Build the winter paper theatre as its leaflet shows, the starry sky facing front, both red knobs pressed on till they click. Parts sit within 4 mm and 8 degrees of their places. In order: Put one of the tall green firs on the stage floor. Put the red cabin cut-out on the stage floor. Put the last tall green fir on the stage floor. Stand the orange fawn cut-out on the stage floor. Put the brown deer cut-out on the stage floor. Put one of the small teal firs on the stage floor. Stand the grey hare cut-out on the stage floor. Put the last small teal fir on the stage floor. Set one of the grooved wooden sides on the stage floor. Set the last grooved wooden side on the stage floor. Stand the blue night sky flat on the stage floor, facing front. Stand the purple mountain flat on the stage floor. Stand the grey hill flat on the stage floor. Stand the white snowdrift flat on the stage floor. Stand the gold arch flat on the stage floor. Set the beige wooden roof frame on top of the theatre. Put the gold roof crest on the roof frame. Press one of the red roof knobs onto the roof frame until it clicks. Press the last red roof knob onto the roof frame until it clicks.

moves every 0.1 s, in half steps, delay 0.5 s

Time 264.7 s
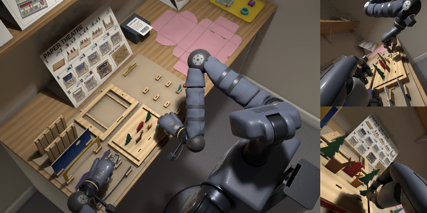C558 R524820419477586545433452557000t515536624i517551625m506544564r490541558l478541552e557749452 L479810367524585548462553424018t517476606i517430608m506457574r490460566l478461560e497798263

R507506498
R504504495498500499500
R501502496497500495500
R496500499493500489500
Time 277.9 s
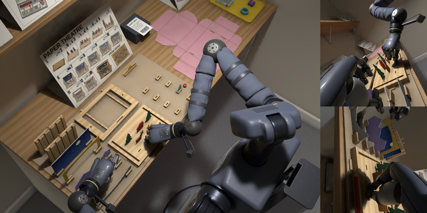C558 R516829406470590532407481468000t514541625i517551626m507544571r490541562l479540557e573751466 L479809367524585548462553424018t517476606i517430608m506457574r490460566l478461560e497798263

R497504500500466500500m500500497r500501497l500501498
R496504499500466500500
R497504500498466499500m500501498l500500499
R496504502498466499500
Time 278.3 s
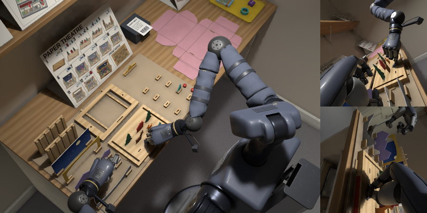C558 R515829405461587529418481445000t514542624i517552626m507544569r490541561l478540555e578749469 L479809367524585548462553424018t517476606i517430608m506457574r490460566l478461560e497798263

R496504502498468499500
R496504502500468500500
R494504501500466500500
R494504501500466497500
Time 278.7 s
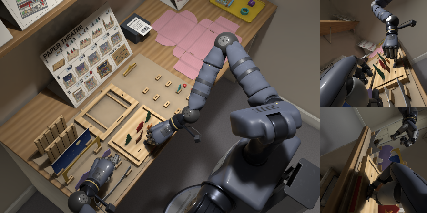C558 R514829405454587518435481426000t514542624i517552626m507544565r490542558l478541553e584746472 L479809367524585548462553424018t517476606i517430608m506457574r490460566l478461560e497798263

R494504501500468497500
R496500502500480500500
R499492502
R501476498
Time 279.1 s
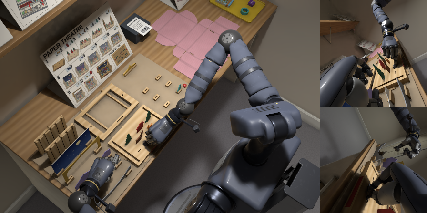C558 R514829404451587506456481412000t514542624i516552626m507545564r490542558l478541553e587744473 L479809367524585548462553424018t517476606i517430608m506457574r490460566l478461560e497798263

R504464495t501508498
R504476495t501509498
R501492498
hold
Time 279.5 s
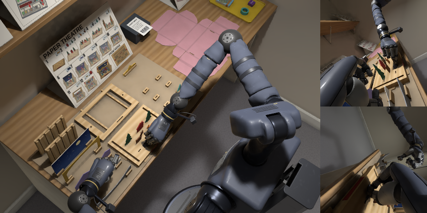C558 R513829404451587497473481406000t514542624i516552626m507545564r490542558l478541553e588744473 L479809367524585548462553424018t517476606i517430608m506457574r490460566l478461560e497798263

Rt502508497
Rm500500501
hold
Ri502491497
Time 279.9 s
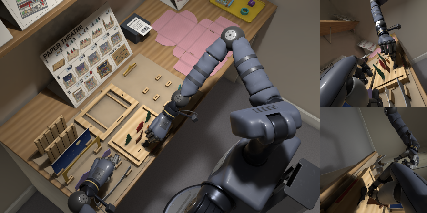C558 R514823403451587497472481406000t514542625i516552626m507545564r490542558l478541553e588739473 L479809367524585548462553424018t517476606i517430608m506457574r490460566l478461560e497798263

R500502497503508500500t501506498i501493498m500499501r500500501l500500501
R495504493506520499500t501495500i500504500m500499504r499500503
R492506491510528501500t501483500i498516500m500500506r500499504l501498505
R493506489513530500500t501480500i499515499m500500506r500497505l500499504
R493506489511532499500i499516499m500500505r500498504e450472463
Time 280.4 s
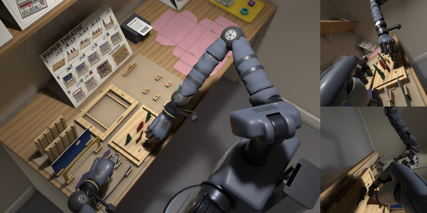C558 R514823404451587497472481406000t514542625i516552626m507545565r490542558l478541553e588739473 L479809367524585548462553424018t517476606i517430608m506457574r490460566l478461560e497798263

R492506491511532499500m500500502r500499503l500500502
R492506491513532500500m500500501
R493508489513530500500r500501502
R495512493510524501500l501500501e464518481
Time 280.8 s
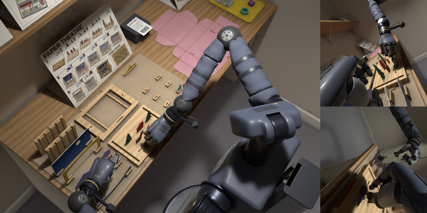C558 R513825403452587509458486410005t515532625i516560627m507544570r490541561l479540556e584736470 L479809367524585547462553424018t517476606i517430608m506457574r490460566l478461560e497798263

R496518499e486534501
R497518503e498530509
R499512504
R500506500
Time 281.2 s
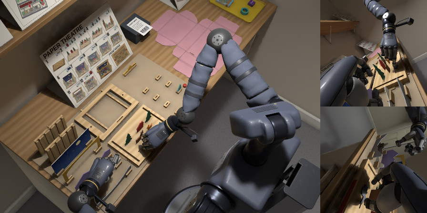C558 R511826401457586528437494422022t515521625i515572626m507544574r490540565l478539559e573731462 L479809367524585547462553424018t517476606i517430608m506457574r490460566l478461560e497798263

hold
hold
R499504502t502505500i500494500
Rt502506500
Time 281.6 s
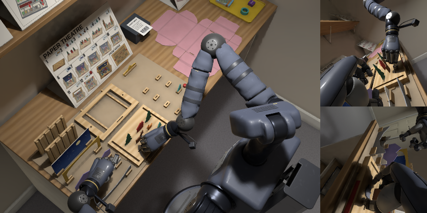C558 R510829401459585534431496427022t515521625i515572626m507544574r490540566l479540559e568736460 L479809367524585547462553424018t517476606i517430608m506457574r490460566l478461560e497798263

Ri500493500
Rt502506500i500493500
Rt502506500i500493500
Rt502506500i501492500
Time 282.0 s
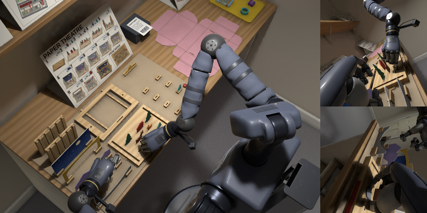C558 R510830401459585535431497427023t514520624i515572626m507544574r490540566l479540559e568737460 L479809367524585548462553424018t517476606i517430608m506457574r490460566l478461560e497798263

Rt502503499i501496499
Rt502506499i501494498m500500498r500500498l500500499
R502504501498498499500m500500497r500500497l500500497
R504504501498484499500t502508499i501492498m500500497r500500497e518508515
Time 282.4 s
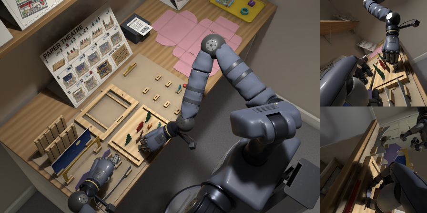C558 R510830401459584535431497427014t513525625i515564626m507544574r490540566l479540559e568737460 L479809367524585548462553424018t517476606i517430608m506457574r490460566l478461560e497798263

R507502504498470499500m500500497r500500497l500500498e537510531
R509502505497464497500
R508504506497464497500
R506506505498464496500m500500499r500501499l500500499
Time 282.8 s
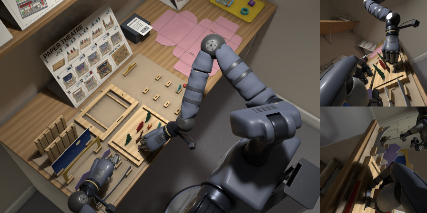C558 R510830401459585534431496427012t513526625i515561626m507544573r490540565l479540559e568737460 L479809367524585548462553424018t517476606i517430608m506457574r490460566l478461560e497798263

R507506504498462496500
R507504504498462496500
R509504505498464496500
R508506506498464496500
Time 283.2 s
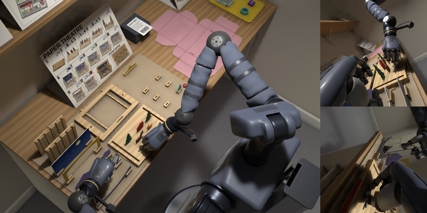C558 R511829401453585524448496415005t513531624i516557625m507544569r490540562l479540556e574737464 L479809367524585548462553424018t517476606i517430608m506457574r490460566l478461560e497798263

R506506505498462496500
R506506505501462496500
R505506504501464496500
R503506503501464496500e491510498
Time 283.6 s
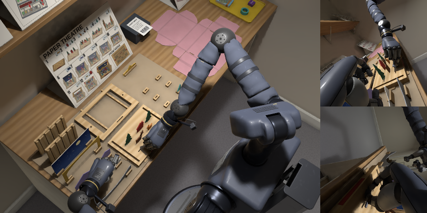C558 R512829401450586509476496403005t513531624i516557625m507544569r490541561l478540555e578735467 L479809367524585548462553424018t517476606i517430608m506457574r490460566l478461560e497798263

R502506504499466494500r500500499
R502506504500478497500t502500500i500501500m500499501r500500501l501500501
Rt501494500i499510500m500500502r500500502l500500502
Rt501490500i499515500m499501503r499501503l500499504
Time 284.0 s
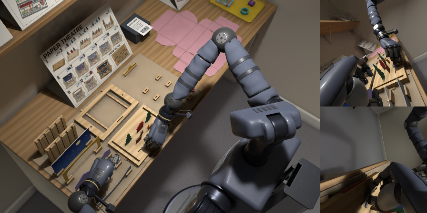C558 R513829402451587497500496400005t514531624i516557625m507544569r490541561l478540555e578734466 L479809367524585548462553424018t517476606i517430608m506457574r490460566l478461560e497798263

R503504500500498497500t501489501i499516501m499500502r500500502l500499503
Rt502489501i500509500m500500502r500500502l500500502
R500504503t503491501i500503500m500500502
Rt504492501m500500502r500499501
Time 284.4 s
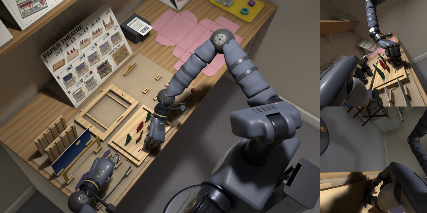C558 R513829402454588488519496402005t514531624i516558625m507544569r490541562l479540556e577736466 L479809367524585548462553424018t517476606i517430608m506457574r490460566l478461560e497798263

R502502504t504493501i500499500r500499501
R500496503
R500488503t504495501
R502476501
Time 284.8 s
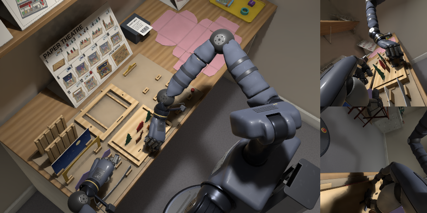C558 R513829402454588487520496402021t513523624i515574625m506544572r490541565l478539559e577736466 L479809367524585548462553424018t517476606i517430608m506457574r490460566l478461560e497798263

R501466498t500502500
R501476498t499504500
Rt498504499
hold
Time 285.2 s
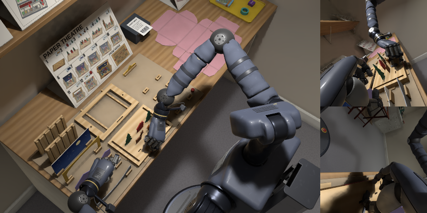C558 R513829402455588487520496402026t515517625i515573625m506544574r490540566l478539559e577735466 L479809367524585548462553424018t517476606i517430608m506457574r490460566l478461560e497798263

R499500502
Rt500501500
hold
R499508494
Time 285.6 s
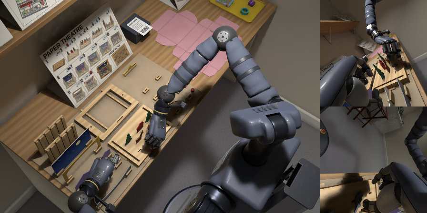C558 R513824402455588487520496402025t516518625i515573625m506544574r490540566l478539559e578731465 L479809367524585548462553424018t517476606i517430608m506457574r490460566l478461560e497798263

R499522486
R499528486
R499522492
R500514497
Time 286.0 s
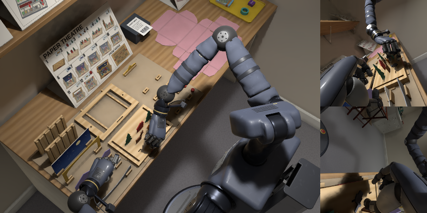C558 R513824402455588487520496402023t515520624i515573625m506544574r490540566l478539559e578731465 L479809367524585548462553424018t517476606i517430608m506457574r490460566l478461560e497798263

hold
R504506495 L497490503498492499500t500499500i500501500
R505504491 L494472508494478495500t500497499i500504498m500500498r500500498l501500498
R507504488 L494460513491468495500t500499500i500501500m500499500r500501500l501500500
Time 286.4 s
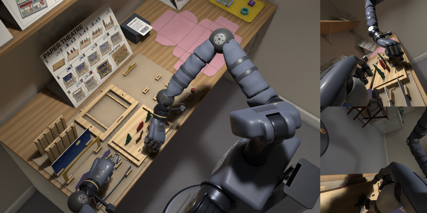C558 R513828400455588487520496402023t515521624i515573625m506544574r490540566l478539559e576734465 L479809367524585548462553424018t517476606i517430608m506457574r490460566l478461560e497798263

R509504486t504502500 L497458516491464495500t500497499i500503499m500500499r500500499l500500499
R509500489 L500458518492466494500t500498501i500502501m500500501r500500501l500500501
R507494495t506503500 L503462521491466492500t500499500i500502500
R501484498 L508466525491466492500t501497499i501503499m500500498r500500498l500500498
